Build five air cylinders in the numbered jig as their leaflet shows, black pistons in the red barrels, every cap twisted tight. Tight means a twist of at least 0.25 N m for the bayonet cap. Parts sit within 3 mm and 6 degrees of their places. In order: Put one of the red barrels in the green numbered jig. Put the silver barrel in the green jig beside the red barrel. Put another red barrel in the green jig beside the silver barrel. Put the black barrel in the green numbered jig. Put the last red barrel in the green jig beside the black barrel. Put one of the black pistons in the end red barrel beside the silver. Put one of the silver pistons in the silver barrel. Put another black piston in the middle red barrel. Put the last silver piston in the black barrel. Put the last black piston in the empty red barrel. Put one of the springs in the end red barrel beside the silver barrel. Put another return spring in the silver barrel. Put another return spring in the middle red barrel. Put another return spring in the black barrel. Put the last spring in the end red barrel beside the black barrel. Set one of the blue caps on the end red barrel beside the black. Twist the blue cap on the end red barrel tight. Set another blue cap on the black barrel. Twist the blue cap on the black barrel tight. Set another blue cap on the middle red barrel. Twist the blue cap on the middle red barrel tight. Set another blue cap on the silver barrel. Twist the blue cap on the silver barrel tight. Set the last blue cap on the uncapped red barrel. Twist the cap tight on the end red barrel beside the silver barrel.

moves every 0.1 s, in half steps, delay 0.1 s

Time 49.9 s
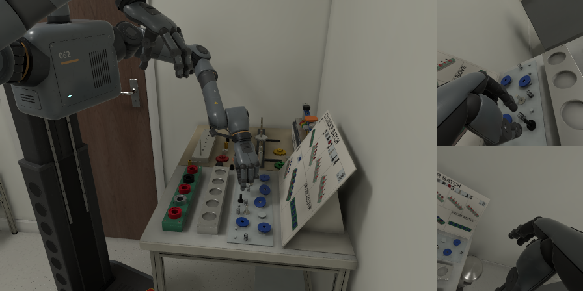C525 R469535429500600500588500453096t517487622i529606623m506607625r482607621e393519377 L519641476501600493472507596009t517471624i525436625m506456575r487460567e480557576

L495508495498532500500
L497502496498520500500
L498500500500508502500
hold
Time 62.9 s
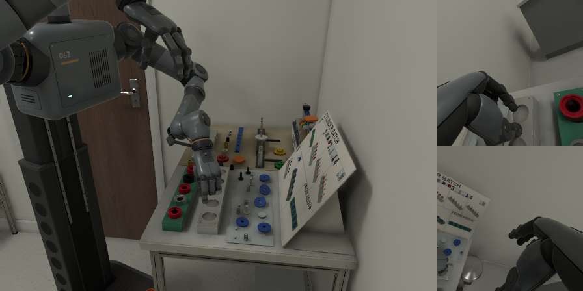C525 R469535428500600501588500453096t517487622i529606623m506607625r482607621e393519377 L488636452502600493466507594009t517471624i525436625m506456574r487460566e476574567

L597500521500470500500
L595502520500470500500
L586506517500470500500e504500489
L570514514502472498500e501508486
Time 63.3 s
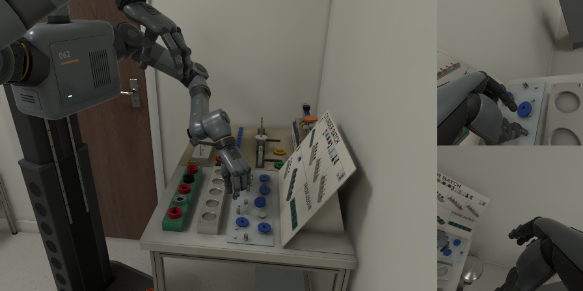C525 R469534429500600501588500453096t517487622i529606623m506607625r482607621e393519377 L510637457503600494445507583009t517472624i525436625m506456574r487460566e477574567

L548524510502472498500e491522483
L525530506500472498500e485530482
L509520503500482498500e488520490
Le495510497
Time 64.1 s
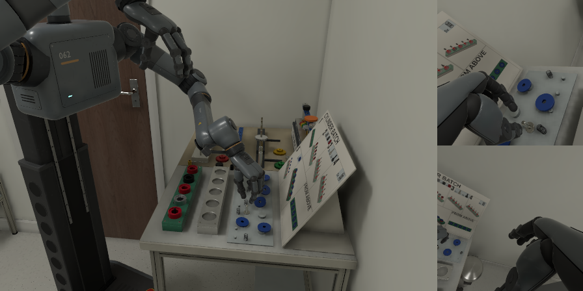C525 R469535429500600501588500453096t517487622i529606623m506607625r482607621e393519377 L522643459505600495427507568009t517472624i525436625m506456574r487460566e475579563

L500530500
L500522500
L500516500
L502512500
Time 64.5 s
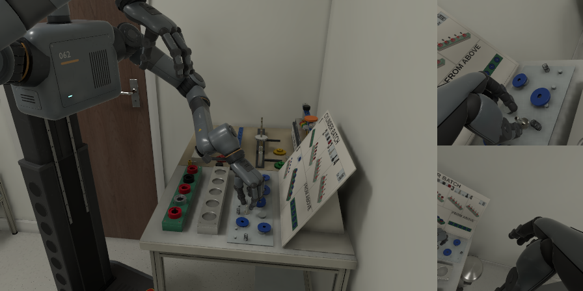C525 R469535428500600501588500453096t517487622i529606623m506607625r482607621e393519377 L522649459505600495427507568009t517472624i525436625m506456574r487460566e473581562

hold
L500502500
hold
hold
Lt500496499i500502500
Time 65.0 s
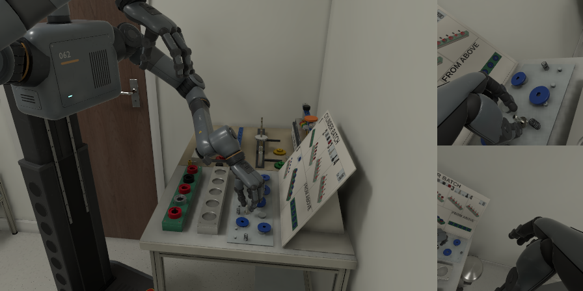C525 R469535429500600501588500453096t517487622i529606623m506607625r482607621e393519377 L522650459505600495427507568009t517472624i525436625m506456574r487460566e473582561

Lt500494499i500504500
L498500498t500494500
Li500504500
Lt500497500i500504500
Lt500496500i500504500
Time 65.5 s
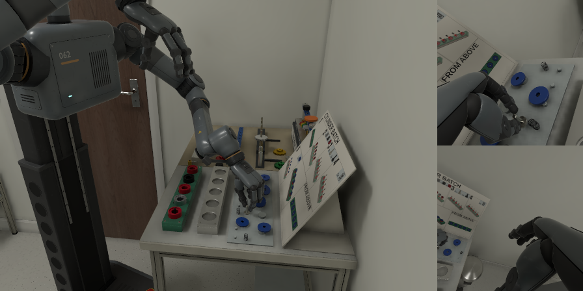C525 R469535429500600501588500453096t517487622i529606623m506607625r482607621e393519377 L522650459505600495427507568001t517466624i525440625m506456574r487460566e473582561

Lt500495500i500504500
Lt500499500
Lt501498499i500503499m500500499r500500499
Lm500500498r500500498
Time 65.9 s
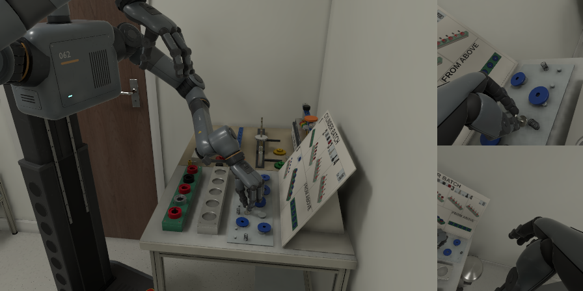C525 R469535429500600501588500453096t517487622i529606623m506607625r482607621e393519377 L522650459505600495427507568000t517463624i524443625m506456574r487460566e473582561

Lt501495499i500504499m500500497r500500497
Lm500500497
L500498500
L500488502
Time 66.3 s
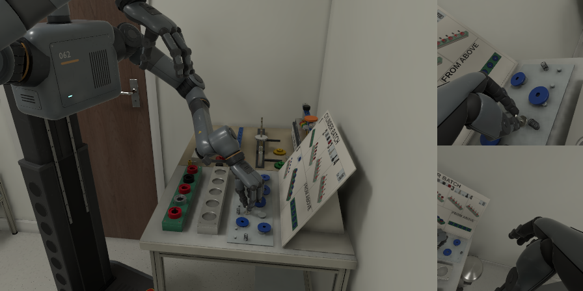C525 R469535428500600501588500453096t517487622i529606623m506607625r482607621e393519377 L522650459505600495427507568000t517463624i524444625m506456571r487460563e473582561

L498474502
L498460500
L496448501m500500499r500499499
L480438504e512472520
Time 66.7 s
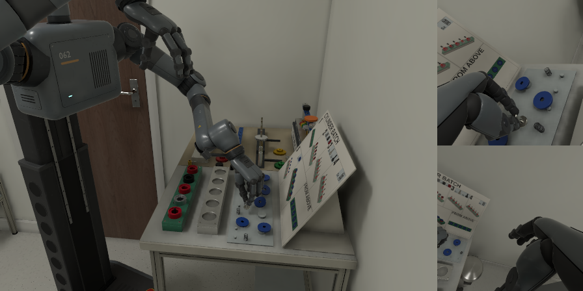C525 R469535429500600501588500453096t517487622i529606623m506607625r482607621e393519377 L521643459505600495427507568000t517463624i524444625m506456571r487460563e474580563

L458440505
L433462510500500502500
L411486512
L403498513
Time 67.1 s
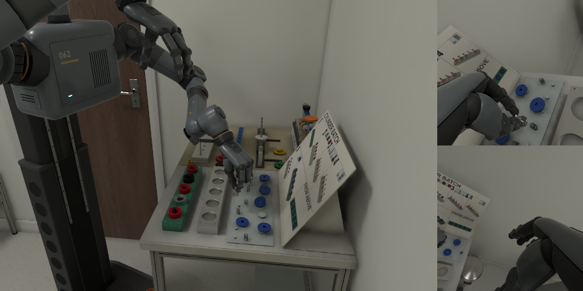C525 R469535428500600501588501453096t517487622i529606623m506607625r482607621e393519377 L510633461505600495427507568000t517463624i524444625m506456570r487459562e474576568

L401500514
L401502514e475516519
L405502513e476516514
L415500511e475520510
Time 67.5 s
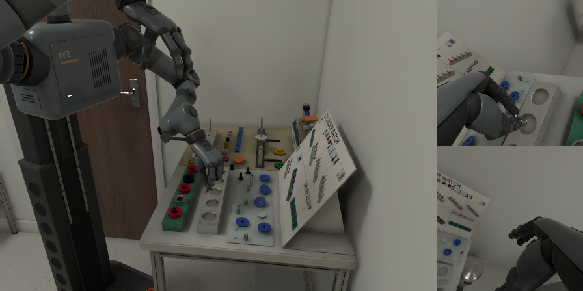C525 R469535429500600501588500453096t517487622i529606623m506607625r482607621e393519377 L488633463505600495427507568000t517463624i524444625m506456570r487459562e468581573

L424502509e477520506
L442506506e482516503
L460510505
L480508502
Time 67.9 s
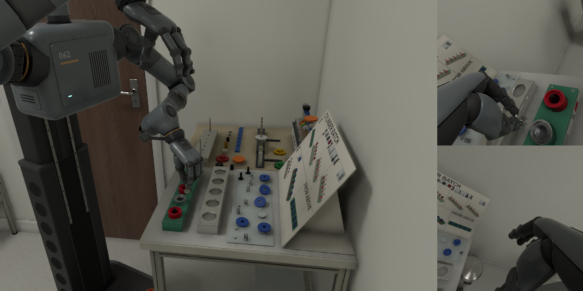C525 R469534429500600501588500453096t517487622i529606623m506607625r482607621e393519377 L474634465505600495427507568000t517463624i524444625m506456570r487459562e463585575

L494502501
hold
L500500500
L498502498
L487512498
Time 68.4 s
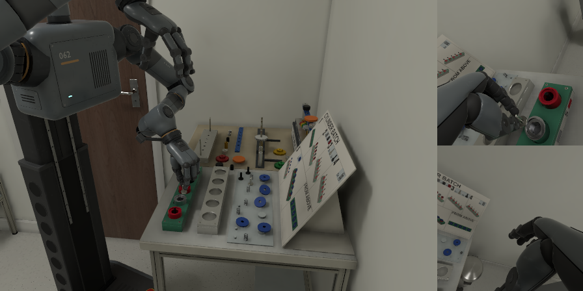C525 R469535429500600501588500453096t517487622i529606623m506607625r482607621e393519377 L472634466504600495427507568000t517463624i524444625m506456570r487459562e462586575

L478522500
L482522499
L494518499
L500514500
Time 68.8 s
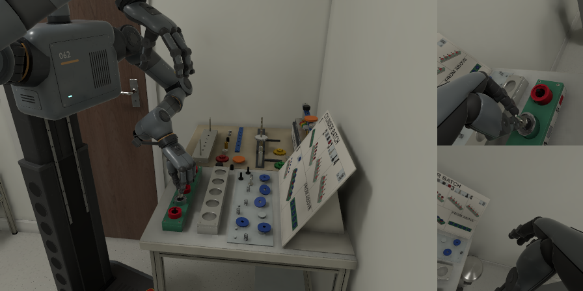C525 R469535428500600501588500453096t517487622i529606623m506607625r482607621e393519377 L469638465504600495427507568000t517463624i524444625m506456570r487459562e460588575

L500514500
L500514500
L500514500
hold
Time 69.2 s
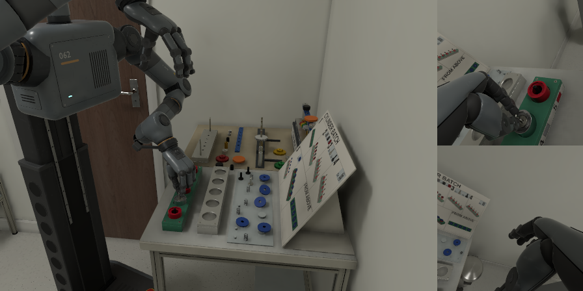C525 R469535429500600501588500453096t517487622i529606623m506607625r482607621e393519377 L469641465504600495427507568000t517463624i524444625m506456570r487459562e459589575

hold
hold
Lt501498499i500502499
L500498500t501500500i500501500
L500496500t500501500i500499500
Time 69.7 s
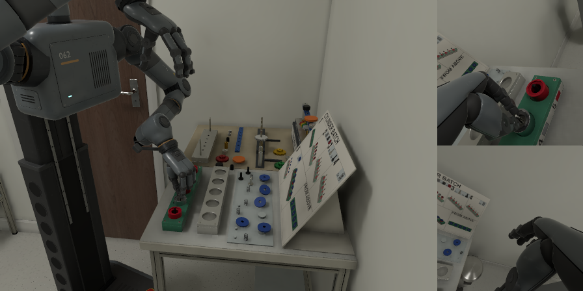C525 R469535429500600501588500453096t517487622i529606623m506607625r482607621e393519377 L469642465504600495427507568000t517463624i524444625m506456570r487459562e458589575

L500494500t500502500i500498500
L500488500t500502500i500497500
L502480502t500503500i500497500
L512478510t500507500i501493500m500500502r500500502
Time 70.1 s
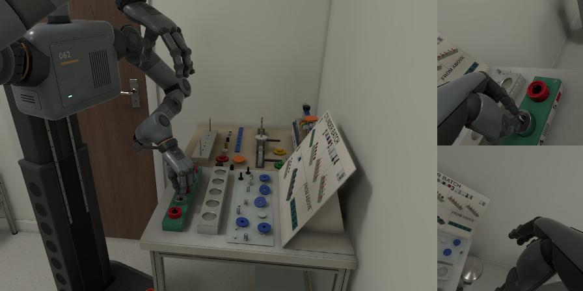C525 R469535429500600501588500453096t517487622i529606623m506607625r482607621e393519377 L469641465504600495427507568000t517465624i525442625m506456570r487459562e459589575

L524480522i500495500m500500504r500501503e512472522
L539488538r500501503e513460536
L556494549m500500503e510452547
L567500559r500500501e508444554
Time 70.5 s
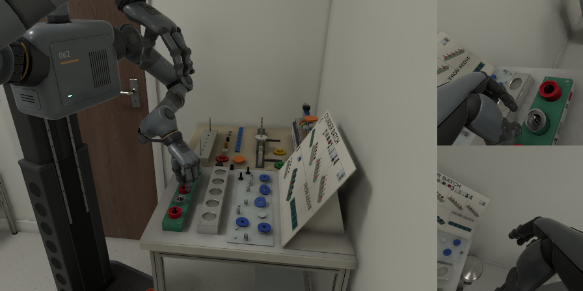C525 R469534428500600501588500453096t517487622i529606623m506607625r482607621e393519377 L472637469504600495427507568008t517471624i525436625m506456573r487459565e461583580

L574500564r500500501e505436552
L579500567e503432548
L579500569e502432542
L579500567e500436536
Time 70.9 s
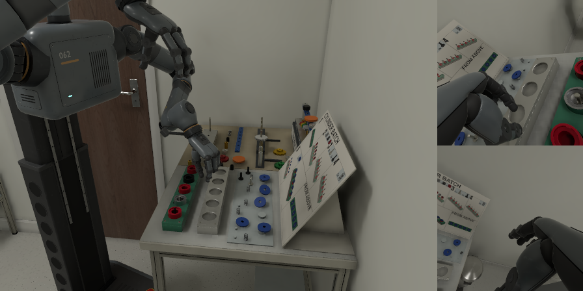C525 R469534429500600501588500453096t517487622i529606623m506607625r482607621e393519377 L490637484504600495427507568009t517472624i525436625m506456575r487460566e462569591

L579500567e499442529
L579500569e500444522
L577500567e501450516
L569506559e502462510
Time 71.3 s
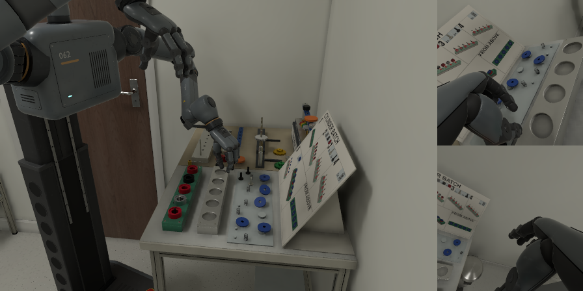C525 R469535429500600501588500453096t517487622i529606623m506607625r482607621e393519377 L507637499504600495427506568009t517472624i525436625m506456575r487460566e462556598

L557514549
L538524532
L522530518
L508522509
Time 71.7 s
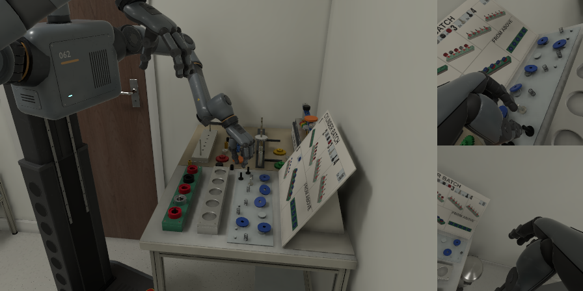C525 R469535429500600501588500453096t517487622i529606623m506607625r482607621e393519377 L520640510504600495427506568009t517472624i525436625m506456575r487460566e463551599

hold
hold
hold
L500514498
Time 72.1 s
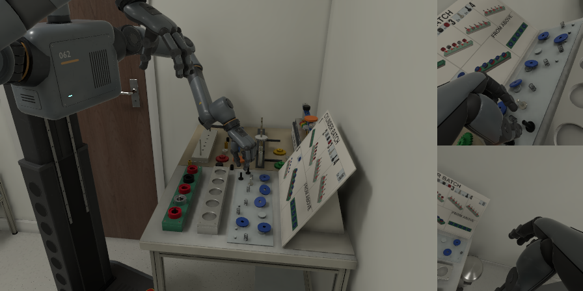C525 R469535429500600501588500453096t517487622i529606623m506607625r482607621e393519377 L521643511504600495427506568009t517472624i525436625m506456575r487460566e462553598

L500528498
L500530500
L500522500500500498500
L500516498
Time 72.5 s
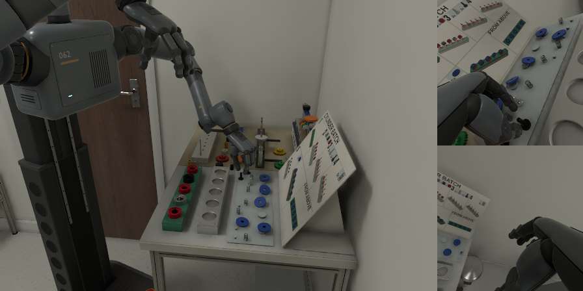C525 R469535429500600501588500453096t517487622i529606623m506607625r482607621e393519377 L521647511504600495427506568009t517472624i525436625m506456575r487460566e462557597

L500512498
L500506500
L500502500
hold
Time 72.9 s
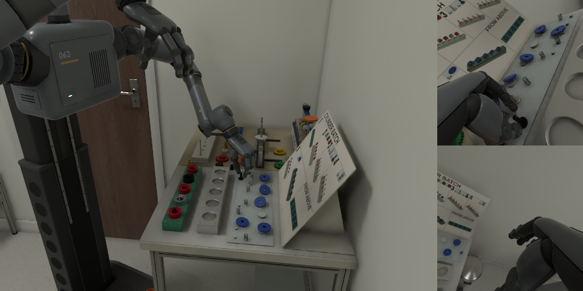C525 R469535429500600501588500453096t517487622i529606623m506607625r482607621e393519377 L521650510505600495427507568009t517472624i525436625m506456575r487460566e461560597

hold
Lt500496500i499505500
Lt500494500i499507500
Lt500494500i499507500
Lt500494500i499508499
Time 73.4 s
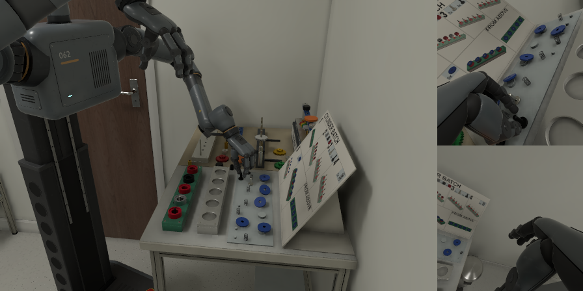C525 R469535429500600501588500453096t517487622i529606623m506607625r482607621e393519377 L521650510505600495427507568003t517468624i525441626m506456575r487460566e461560597

Lt500495499i499508499
Lt500494499
Lt501496499
Lt501496499i500504498m500500498r500500498
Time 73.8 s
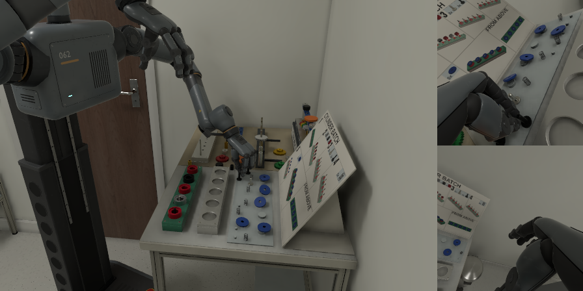C525 R469535429500600501588500453096t517487622i529606623m506607625r482607621e393519377 L521650510505600495427507568000t517462623i524448625m506456575r487460566e461560597

L500498500m500500497r500500497
L498488500i500503499m500500497
L498476500m500500497r500499498
L498458502
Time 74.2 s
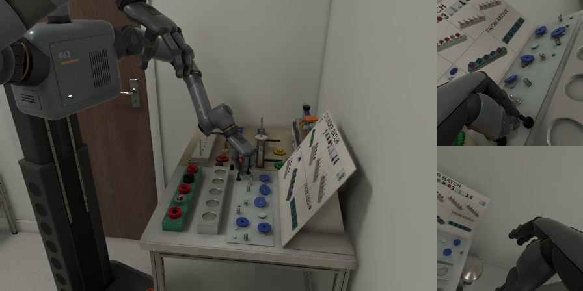C525 R469535429500600501588500453096t517487622i529606623m506607625r482607621e393519377 L521648510505600495427507568000t517461623i524449625m506456572r487460564e461559597

L496444499
L479438487r500500499
L457442473
L434464459
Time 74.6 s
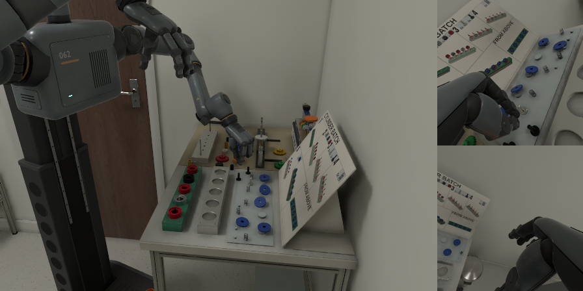C525 R469535429500600501588500453096t517487622i529606623m506607625r482607621e393519377 L518636509505600495427507568000t517461623i524449625m506456570r487459562e462551599

L416486450
L409498445e499534492
L409500443e499546486
L411500443
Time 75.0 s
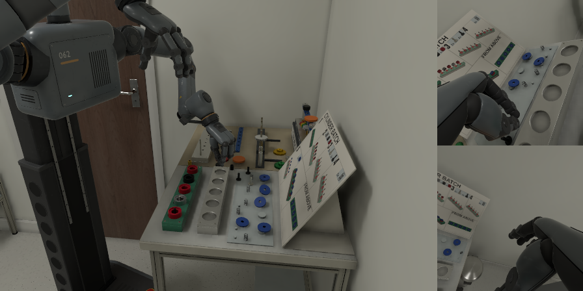C525 R469534429500600501588500453096t517487622i529606623m506607625r482607621e393519377 L500633497505600495427507568000t517461623i524449625m506456570r487459562e461553600

L411502447
L418502452
L431502457
L447504467
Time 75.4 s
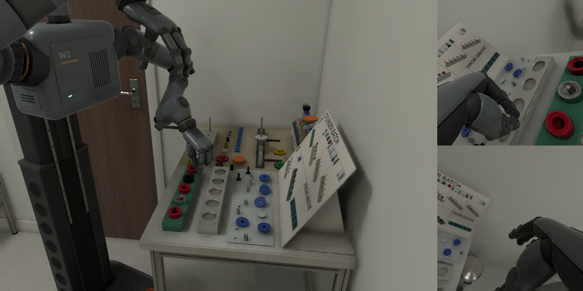C525 R469534428500600501588500453096t517487622i529606623m506607625r482607621e393519377 L481633486505600495427507568000t517461623i524449625m506456570r487459562e459567595

L463508476
L480508489e502514487
L493504497e505500495
hold
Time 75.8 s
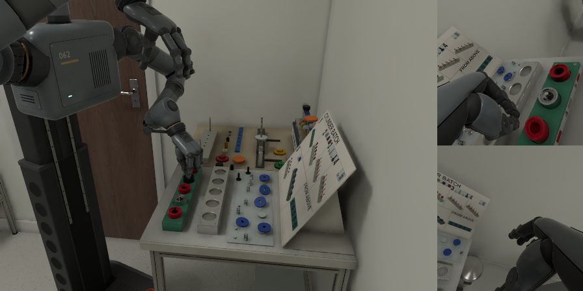C525 R469535428500600501588500453096t517487622i529606623m506607625r482607621e393519377 L474634482505600495427507568000t517461623i524449625m506456570r487459562e458575591

hold
L516500509i500502499
L534500520t500501500i500498500m500500501r500500501
L548502532t500506500i501492500m500500503r500501503
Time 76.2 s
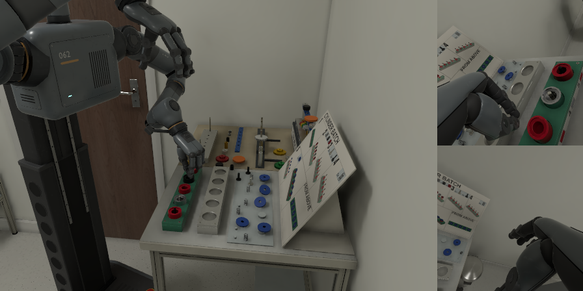C525 R469535428500600501588500453096t517487622i529606623m506607625r482607621e393519377 L476634482505600495427507568000t517461623i524449625m506456570r487459562e458573591

L560504538t500510501i501487501m500500505r500501504
L571504544i501489500
L580502549t500505500r500500502
L582502550
